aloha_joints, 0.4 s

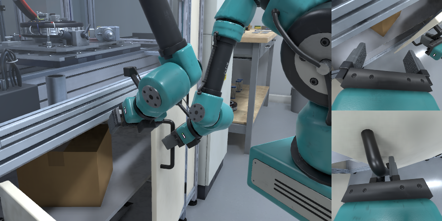R joints -29 80 103 8 -47 -23, 595 155 215, 65 48 -59, 59 -80 0, 14. L joints 12 45 144 9 -64 149, 474 329 343, 76 9 -64, 2 -99 -11, 94. Camera -223 601 607, 84 -45 -29, -47 -88 0
[0.203, 0.782, 2.513, 0.159, -1.110, 2.599, 1.00, -0.509, 1.388, 1.803, 0.139, -0.817, -0.402, 0.15]

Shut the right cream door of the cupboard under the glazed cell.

[0.203, 0.782, 2.513, 0.159, -1.111, 2.599, 1.00, -0.537, 1.419, 1.677, 0.211, -0.737, -0.431, 0.00]
